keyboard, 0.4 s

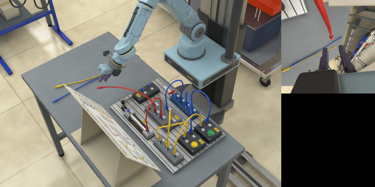R -240 1242 1230, -58 80 -17, -58 -55 -60, 26. Base. Camera 1398, -4 74 67, 100 5 0

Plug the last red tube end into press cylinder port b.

> a15 f22 s16 k1 q1 l1
